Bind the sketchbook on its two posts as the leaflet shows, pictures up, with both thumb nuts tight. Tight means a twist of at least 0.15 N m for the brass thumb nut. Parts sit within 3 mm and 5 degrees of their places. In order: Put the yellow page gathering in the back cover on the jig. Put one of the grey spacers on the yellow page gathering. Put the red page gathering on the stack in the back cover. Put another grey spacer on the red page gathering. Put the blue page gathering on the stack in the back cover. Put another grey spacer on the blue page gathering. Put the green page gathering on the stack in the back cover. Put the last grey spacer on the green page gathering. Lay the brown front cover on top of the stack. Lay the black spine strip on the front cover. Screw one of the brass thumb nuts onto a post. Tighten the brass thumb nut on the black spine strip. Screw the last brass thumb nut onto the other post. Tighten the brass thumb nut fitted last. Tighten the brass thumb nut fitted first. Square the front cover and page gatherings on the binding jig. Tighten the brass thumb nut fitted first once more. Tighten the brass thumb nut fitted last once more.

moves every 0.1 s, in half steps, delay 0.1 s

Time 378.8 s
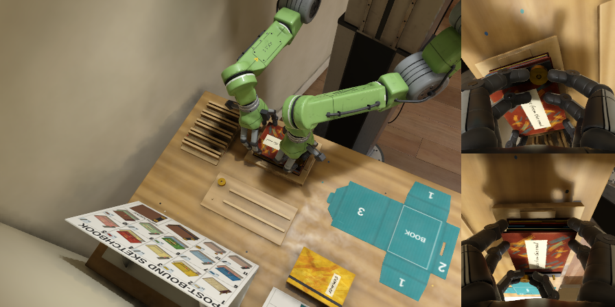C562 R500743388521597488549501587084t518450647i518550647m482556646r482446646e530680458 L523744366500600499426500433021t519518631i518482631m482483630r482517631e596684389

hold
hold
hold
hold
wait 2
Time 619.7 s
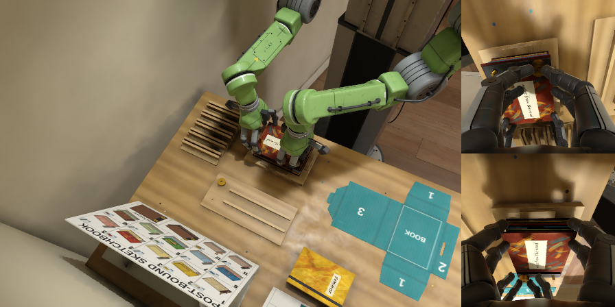C562 R500743388521597487549501587085t518450647i518550647m482556646r482446646e530680458 L523738365500600498438498422009t519512647i518486647m482471647r482529647e595684389

hold
Lt499500500
Li500503500
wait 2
Li500503500
Lt501499501
hold
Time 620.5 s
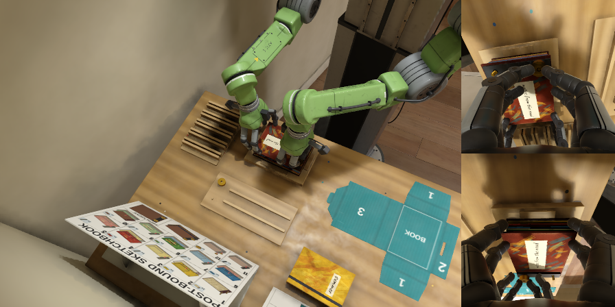C562 R500743388521597487549501587085t518450647i518550647m482556646r482446646e530680458 L523738365500600498438498422008t518512646i518487647m482471647r482529647e596684389

hold
hold
Lt499500500
Lt499501500
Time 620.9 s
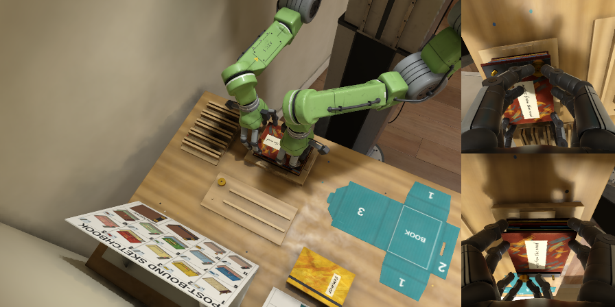C562 R500743388521597487549501587085t518450647i518550647m482556646r482446646e530680458 L523738365500600498438498422007t519511647i518487647m482471647r482529647e595684389

hold
hold
hold
hold
Lt501499501
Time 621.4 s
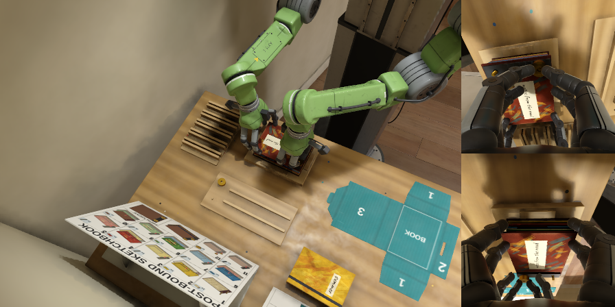C562 R500743388521597487549501587085t518450647i518550647m482556646r482446646e530680458 L523738365500600498438498422008t518512646i518488647m482471647r482529647e596684389

hold
Li500501500
hold
Lt499500500i500502500
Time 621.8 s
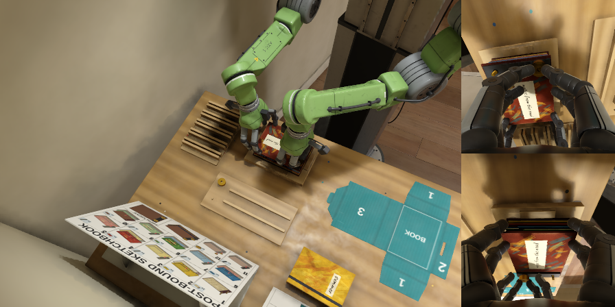C562 R500743388521597487549501587085t518450647i518550647m482556646r482446646e530680458 L523738365500600498438498422008t519511647i518487646m482471647r482529647e596684389

hold
hold
hold
hold
hold
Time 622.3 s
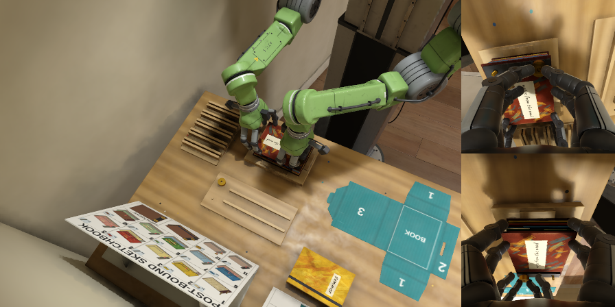C562 R500743388521597487549501587085t518450647i518550647m482556646r482446646e530680458 L523738365500600498438498422008t518512646i518487646m482471647r482529647e596684389

Lt501500501
Li500502500
hold
L504518500502502499500
L504524500t499500500
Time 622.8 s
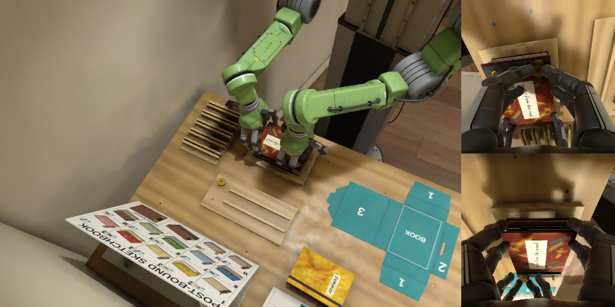C562 R500743388521597487549501587085t518450647i518550647m482556646r482446646e530680458 L523738365500600498438498422008t519512647i518487646m482471647r482529647e596684389

L506528500504504498500
L508532499504504498500
L511530500504508498500i500504500
L511528500502512499500t500501502
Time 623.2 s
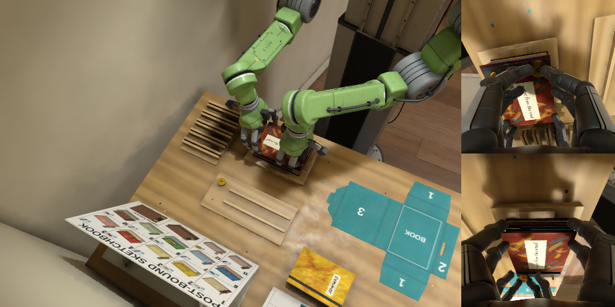C562 R501743388521597487549501587085t518450647i518550647m482555646r482445646e530680458 L523739365500600498436498423009t518510645i518485647m482471647r482529647e595684389

L511528500504516500500t500502503i500507500
L513528501504516500500
L513528501506514498500
L511528500506512498500i500508498
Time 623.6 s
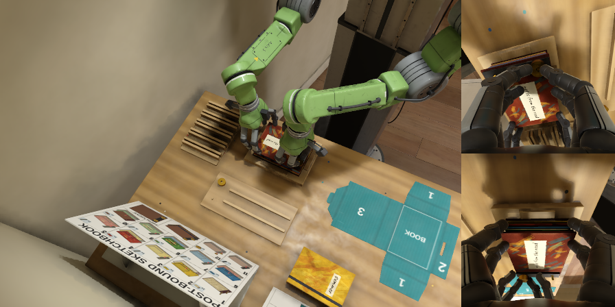C562 R500743388521597487549501587085t518450647i518550647m482555646r482445646e530680458 L523739366499600497429497430009t519509645i518484648m482471647r482529647e596684389

L510528498506510498500t498503502
hold
hold
Li500506499
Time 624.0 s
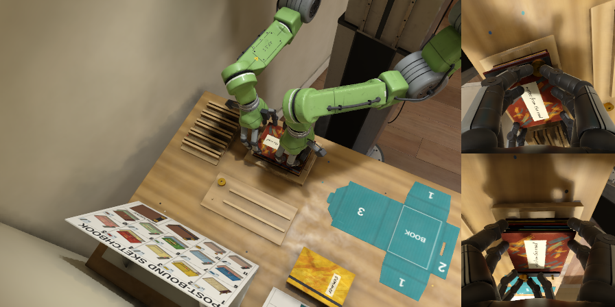C562 R500743388521597487549501587085t518450647i518550647m482554646r482445646e530680458 L523739366500600497426498433007t519509645i518486647m482471647r482529647e596684389

Lt499504503
hold
hold
hold
Lt500502501
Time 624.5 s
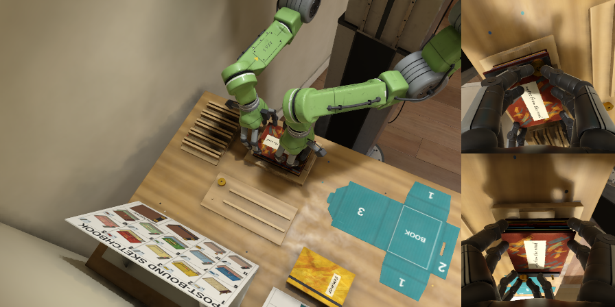C562 R500743388521597487549501587085t518450647i518550647m482554646r482445646e530680458 L523739366499600497426498433008t518510646i518486647m482471647r482529647e596684389

hold
Li500504500
Li500504500
hold
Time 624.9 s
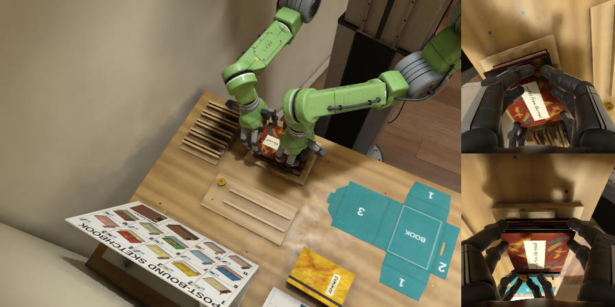C562 R500743388521597487549501587085t518450647i518550647m482554646r482444646e530680458 L523739366500600497426498433009t519510645i518486647m482471647r482529647e596684389

hold
Li500506499
Li500507499
Lt499503503
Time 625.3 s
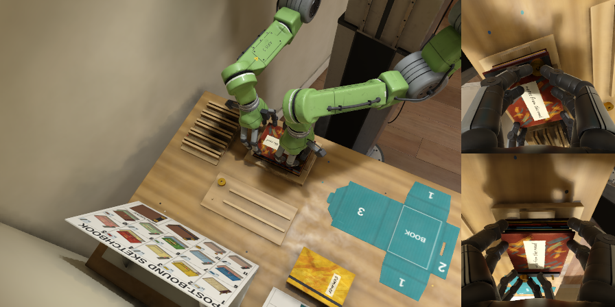C562 R500743388521597487549501587085t518450647i518550647m482553646r482444646e530680458 L523739366499600497426498433009t519510645i518484647m482471647r482529647e596684389

hold
Li500507498
hold
Lt500503502
hold
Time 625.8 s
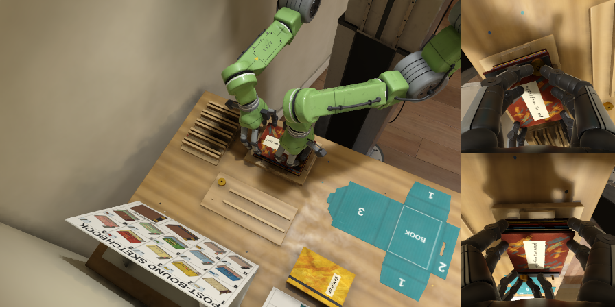C562 R500743388521597487549501587085t518450647i518550647m482553646r482444646e530680458 L523739366499600497426498433008t518510646i518486647m482471647r482529647e596684389

Li500505500
hold
hold
hold
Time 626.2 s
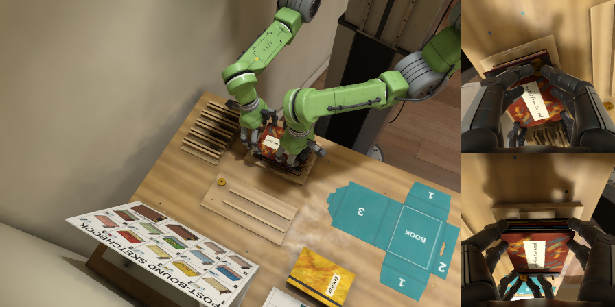C562 R500743388521597487549501587085t518450647i518550647m482553646r482444646e530680458 L523739366499600497426498433008t519510646i518486647m482471647r482529647e596684389

hold
hold
hold
hold
hold
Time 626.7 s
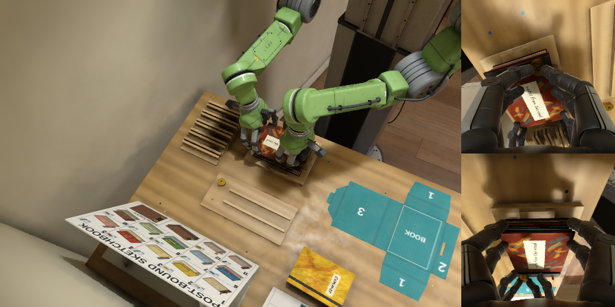C562 R500743388521597487549501587085t518450647i518550647m482553646r482444646e530680458 L523739366499600497426498433008t519510646i518486647m482471647r482529647e596684389

hold
hold
hold
hold
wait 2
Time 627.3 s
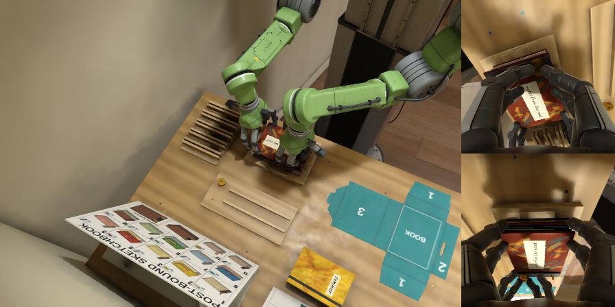C562 R500743388521597487549501587085t518450647i518550647m482553646r482444646e530680458 L523739366499600497426498433008t519510646i518486647m482471647r482529647e596684389

hold
hold
hold
hold
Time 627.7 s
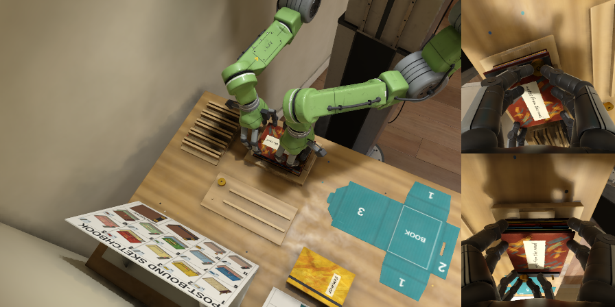C562 R500743388521597487549501587085t518450647i518550647m482553646r482444646e530680458 L523739366499600497426498433008t519510646i518486647m482471647r482529647e596684389

hold
hold
hold
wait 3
Lt499498502i500508500
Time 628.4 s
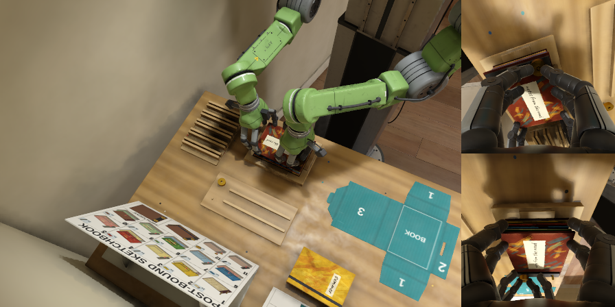C562 R500743388521597487549501587085t518450647i518550647m482553646r482444646e530680458 L523739366499600497426498433008t519510646i518486647m482471647r482529647e596684389

Lt499497502i500509500
Li500510499
Lt500498500
Li500510497
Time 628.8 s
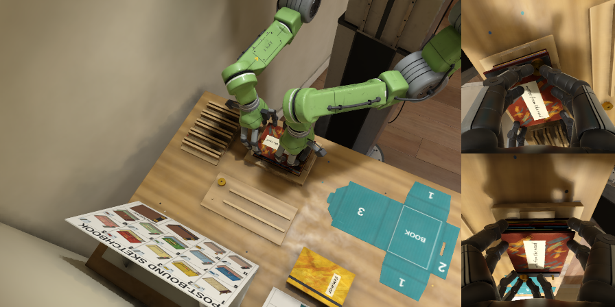C562 R500743388521597487549501587085t518450647i518550647m482553646r482444646e530680458 L523738366499600497426498433006t518509647i518486648m482471647r482529647e596684389

hold
Lt500498499
hold
Li500507499
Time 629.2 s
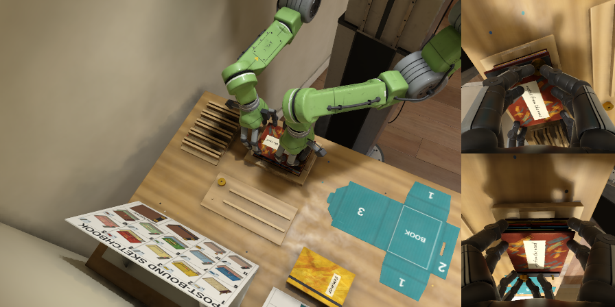C562 R501743388521597487549501587085t518450647i518550647m482553646r482444646e530680458 L523738366500600498426498433005t518510647i518488647m482471647r482529647e596684389

Li500506500
Lt500497500
Li500505500
Li500506500
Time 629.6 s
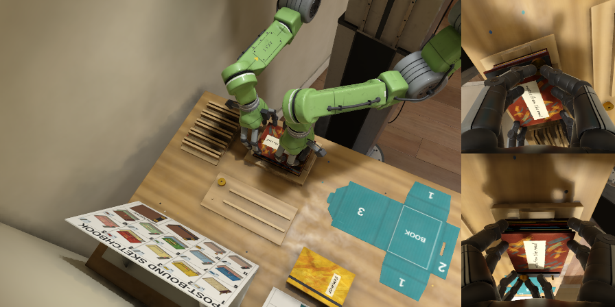C562 R500743388521597487549501587085t518450647i518550647m482554646r482444646e530680458 L523738366500600498426498433004t518509647i518489647m482471647r482529647e596684389

Lt500497500i500505500
hold
L511534495i500505499
L513538495502506499500
L514542496502510499500
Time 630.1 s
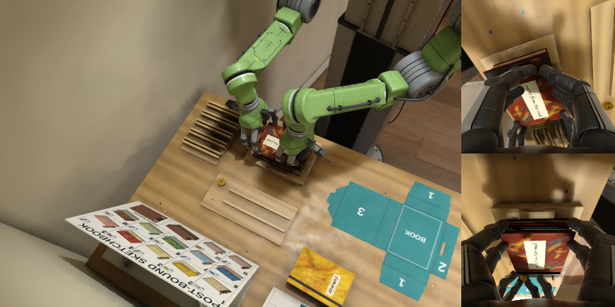C562 R500743388521597487549501587085t518450647i518550647m482554646r482444646e530680458 L523738366500600498426498433004t519509647i518489647m482471647r482529647e595684389

L516544496504512498500t500498500
L516546496504514498500t500499500
L517546495504516498500
L517544495504516498500
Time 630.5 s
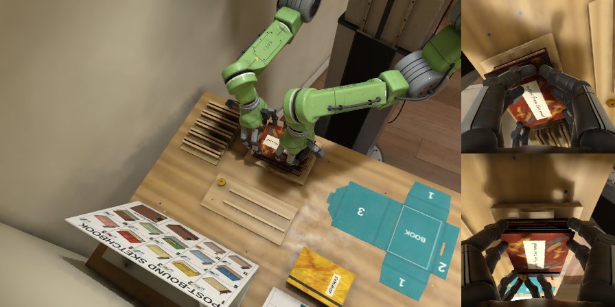C562 R501743388521597487549501587085t518450647i518550647m482553646r482443646e530680458 L523739366499600498422498438004t519509646i518489646m482471647r482529647e596684389

L515544494504514498500i500506501
hold
L514544492503506497500
Lt499498501
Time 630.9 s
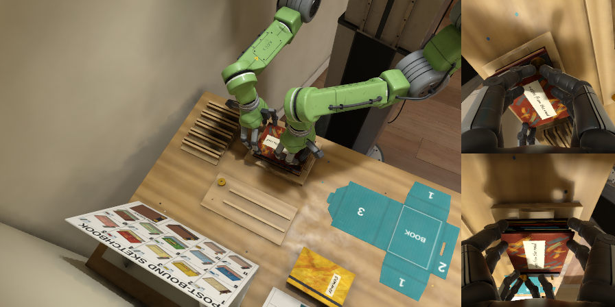C562 R501743388521597487549501587085t518450647i518550647m482553646r482443646e530680458 L523739367498600497417497444004t519509646i518489646m482471647r482529647e597684389

hold
hold
hold
Lt501500500
hold
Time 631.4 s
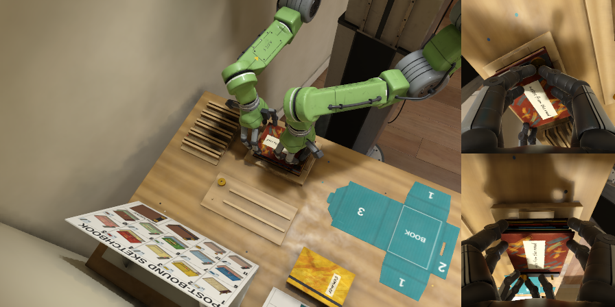C562 R501743388521597487549501587085t518450647i518550647m482553646r482443646e530680458 L523739367499600497417498445003t517507646i518489646m482471647r482529647e596684389

hold
hold
L513544490
Lt501499501
hold
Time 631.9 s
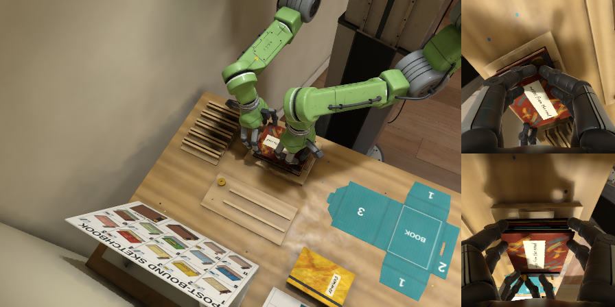C562 R501743388521597487549501587085t518450647i518550647m482553646r482443646e530680458 L523739367499600498417498445003t518508646i518490646m482471647r482529647e596684389

Li500505501
Li500504501
hold
Li500505501
hold
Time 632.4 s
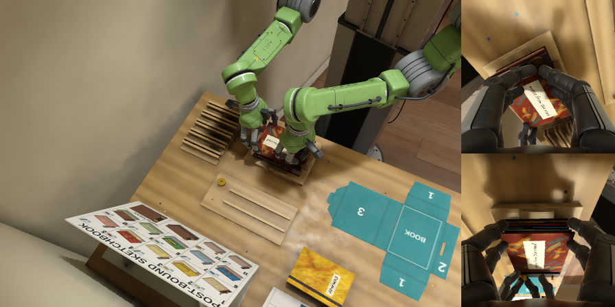C562 R500743388521597487549501587085t518450647i518550647m482553646r482443646e530680458 L523739367499600498417498445003t518508646i518489646m482471647r482529647e596684389

Li500505501
hold
hold
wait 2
Li500505501
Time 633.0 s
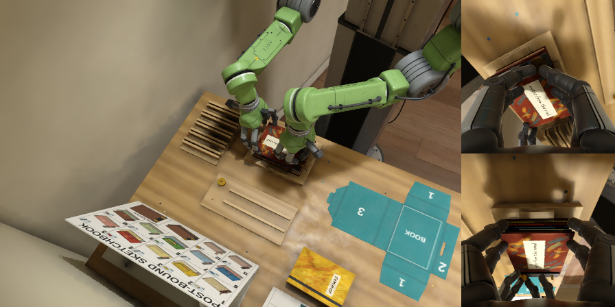C562 R500743388521597487549501587085t518450647i518550647m482553646r482443646e530680458 L523739367499600498417498445003t518508646i518489646m482471647r482529647e596684389

hold
hold
hold
hold
hold
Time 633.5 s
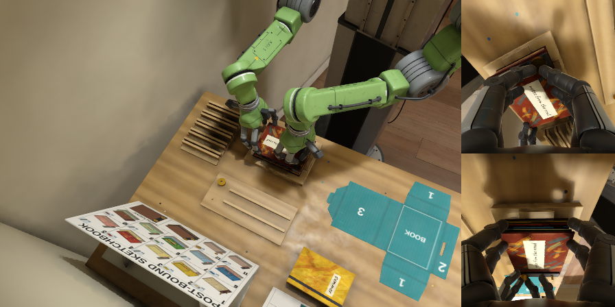C562 R501743388521597487549501587085t518450647i518550647m482553646r482443646e530680458 L523739367499600498417498445002t518508646i518490646m482471647r482529647e596684389

hold
hold
hold
Li500504501
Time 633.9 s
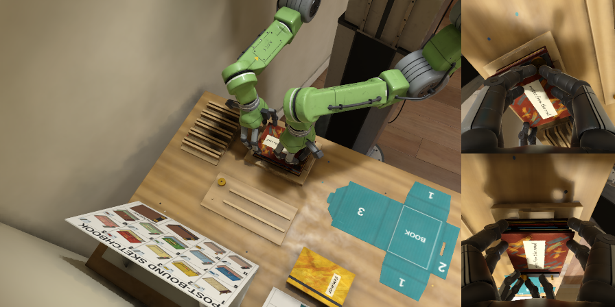C562 R501743388521597487549501587085t518450647i518550647m482553646r482443646e530680458 L523739367499600498417498445003t518508646i518490646m482471647r482529647e596684389

hold
hold
hold
hold
Li500505501
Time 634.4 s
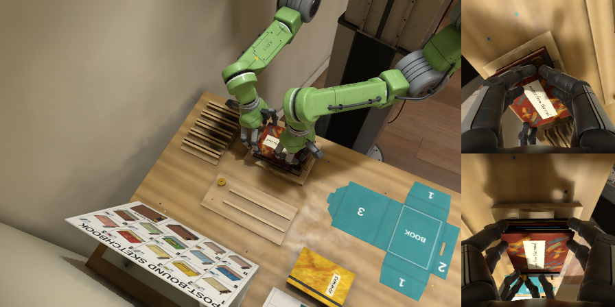C562 R500743388521597487549501587085t518450647i518550647m482553646r482443646e530680458 L523739367499600498417498445003t518508646i518489646m482471647r482529647e596684389

hold
hold
hold
hold
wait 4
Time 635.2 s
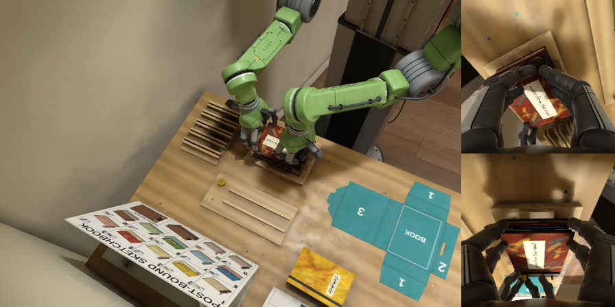C562 R500743388521597487549501587085t518450647i518550647m482553646r482443646e530680458 L523739367499600498417498445003t518508646i518489646m482471647r482529647e596684389

hold
hold
hold
L516542491504510498500
L516538491504520498500
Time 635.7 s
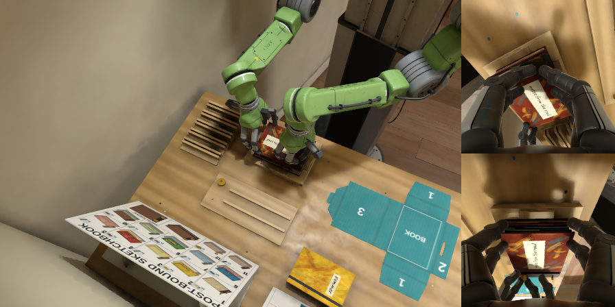C562 R501743388521597487549501587085t518450647i518550647m482553646r482443646e530680458 L523739367499600498417498445003t518508646i518489646m482471647r482529647e596684389

L518528492502534499500
L518518492499542498500
L520508492499550498500t500499500
L520498490501554497500i500504499
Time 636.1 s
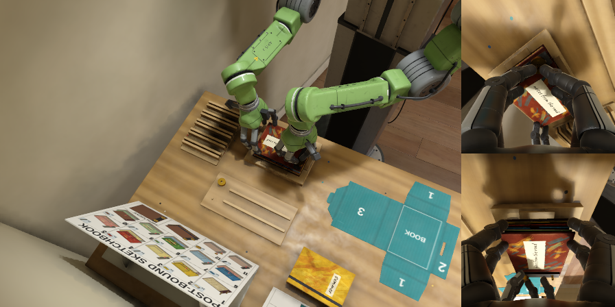C562 R500743388521597487549501587085t518450647i518550647m482554646r482444646e530680458 L524738367499600499407499462003t519509647i518490648m482471647r482529647e598683390

L517490493502554499500t499497499i500505498
L512486497502546499500t500495498
L508488499500528500500i500502498
L502494499500512500500t500499500i500499500
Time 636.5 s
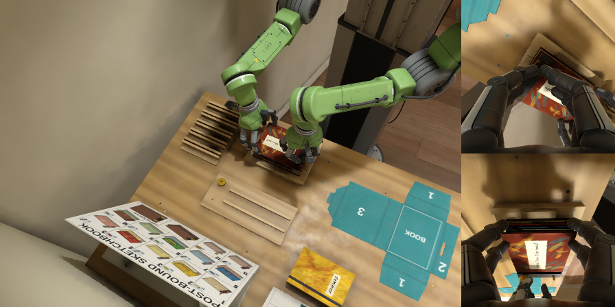C562 R500743387521597487549501587085t518450647i518550647m482556646r482446646e530680458 L527736366500600500400500497000t518508647i518493647m482471647r482529647e600682390

L501500502
Lt500501500
hold
hold
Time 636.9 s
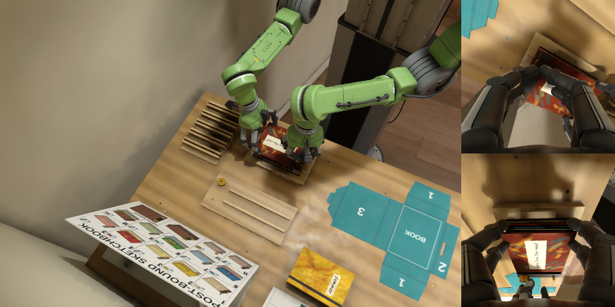C562 R500743388521597487549501587085t518450647i518550647m482555646r482446646e530680458 L527735366500600500400500502000t518508647i518492647m482471647r482529647e600681390

L502502499
hold
L500502500
hold
hold
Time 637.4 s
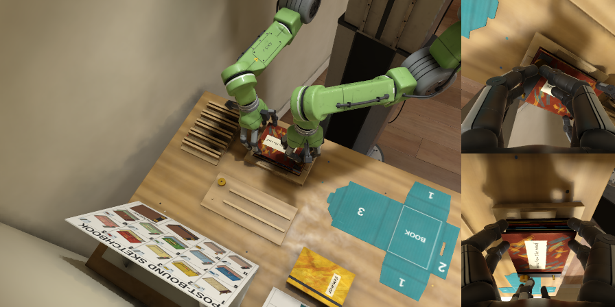C562 R500743388521597487549501587085t518450647i518550647m482555646r482446646e530680458 L527735366500600500400500502000t518508646i518492647m482471647r482529647e600681390

hold
hold
hold
hold
hold
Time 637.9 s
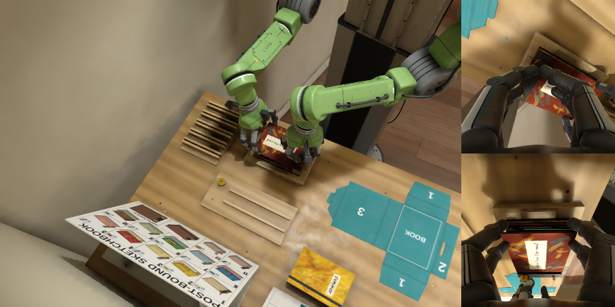C562 R500743388521597487549501587085t518450647i518550647m482555646r482446646e530680458 L527735366500600500400500502000t518508646i518492647m482471647r482529647e600681390

hold
hold
hold
hold
hold
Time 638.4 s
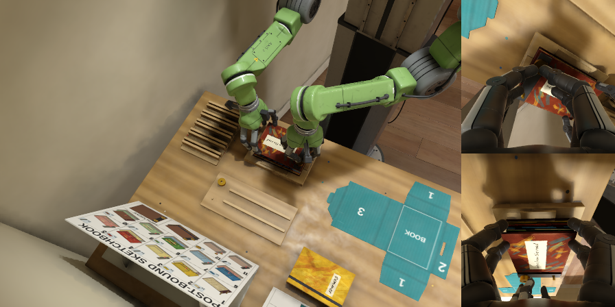C562 R500743388521597487549501587085t518450647i518550647m482555646r482446646e530680458 L527735366500600500400500502000t518508646i518492647m482471647r482529647e600681390

hold
hold
hold
hold
hold
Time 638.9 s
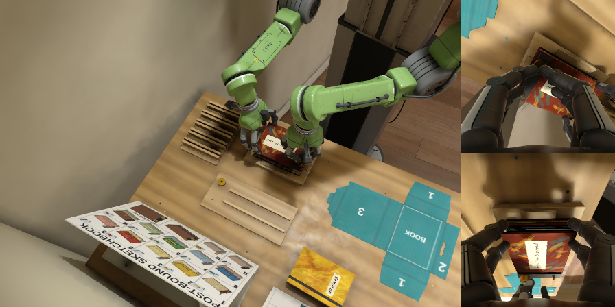C562 R500743388521597487549501587085t518450647i518550647m482556646r482446646e530680458 L527735366500600500400500502000t518508646i518492647m482471647r482529647e600681390

hold
hold
hold
hold
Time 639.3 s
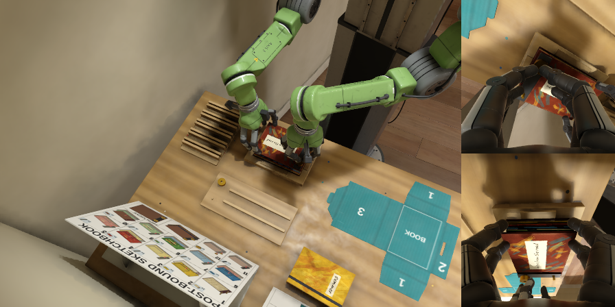C562 R500743388521597487549501587085t518450647i518550647m482556646r482446646e530680458 L527735366500600500400500502000t518508646i518492647m482471647r482529647e600681390

hold
hold
hold
hold
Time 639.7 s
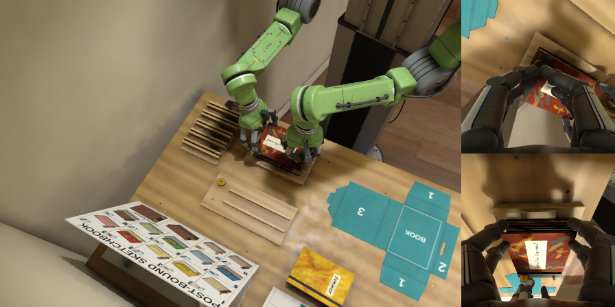C562 R500743388521597487549501587085t518450647i518550647m482555646r482446646e530680458 L527735366500600500400500502000t518508646i518492647m482471647r482529647e600681390

hold
hold
hold
hold
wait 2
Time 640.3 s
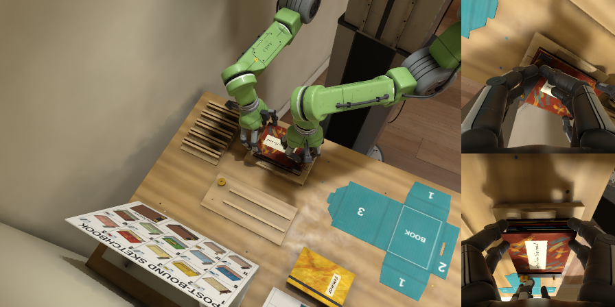C562 R500743388521597487549501587085t518450647i518550647m482556646r482446646e530680458 L527735366500600500400500502000t518508646i518492647m482471647r482529647e600681390

hold
hold
hold
hold
hold
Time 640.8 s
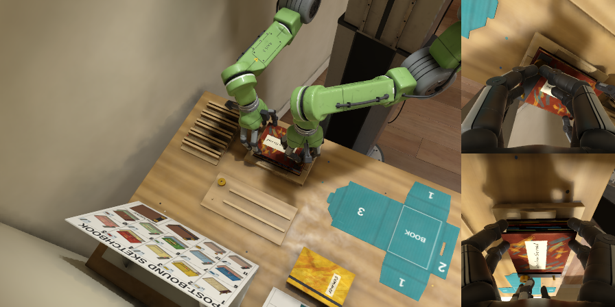C562 R500743388521597487549501587085t518450647i518550647m482556646r482446646e530680458 L527735366500600500400500502000t518508646i518492647m482471647r482529647e600681390

hold
hold
hold
hold
hold
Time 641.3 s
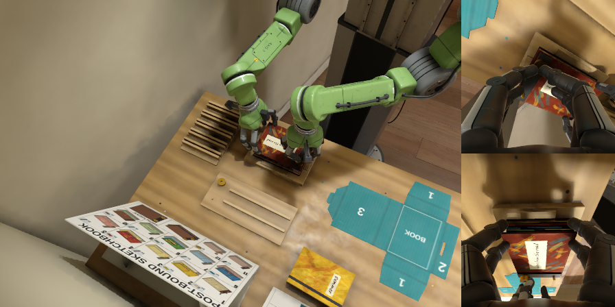C562 R500743388521597487549501587085t518450647i518550647m482556646r482446646e530680458 L527735366500600500400500502000t518508646i518492647m482471647r482529647e600681390

hold
hold
hold
hold
hold
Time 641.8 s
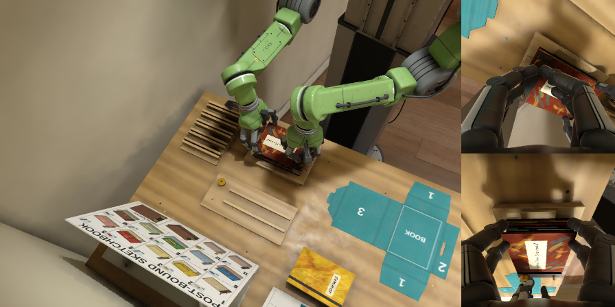C562 R500743388521597487549501587085t518450647i518550647m482556646r482446646e530680458 L527735366500600500400500502000t518508646i518492647m482471647r482529647e600681390

hold
hold
hold
hold
hold
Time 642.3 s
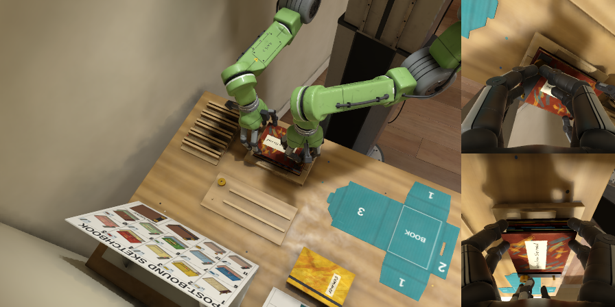C562 R500743388521597487549501587085t518450647i518550647m482556646r482446646e530680458 L527735366500600500400500502000t518508646i518492647m482471647r482529647e600681390

hold
hold
hold
hold
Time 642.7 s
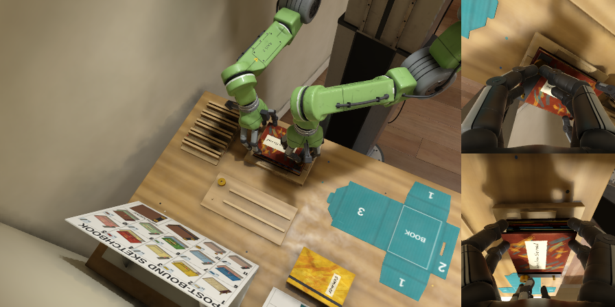C562 R500743388521597487549501587085t518450647i518550647m482556646r482446646e530680458 L527735366500600500400500502000t518508646i518492647m482471647r482529647e600681390

hold
hold
hold
hold
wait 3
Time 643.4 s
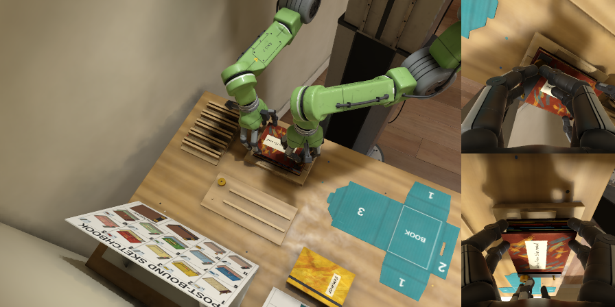C562 R500743388521597487549501587085t518450647i518550647m482556646r482446646e530680458 L527735366500600500400500502000t518508646i518492647m482471647r482529647e600681390

hold
hold
hold
hold
hold
